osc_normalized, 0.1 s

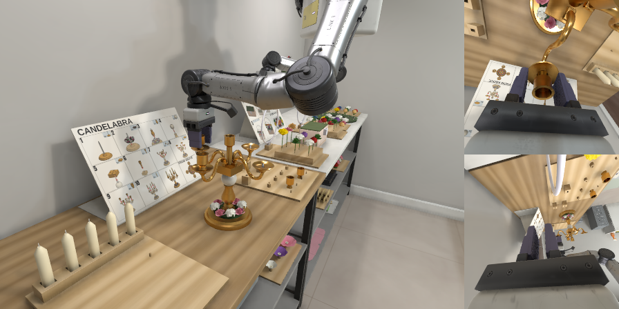R 222 -255 301, 28 49 -82, -86 50 0, 15. L 439 270 220, -2 2 -100, 41 91 1, 46. Base. Camera 333 1071 473, 1 -94 -34, -100 -2 2

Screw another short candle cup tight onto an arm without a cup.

[0.000, 0.000, 0.000, 0.000, 0.000, 0.000, 0.69, 0.000, 0.000, 0.000, 0.000, 0.000, 0.000, 0.03, 0.000, 0.000, 0.000]
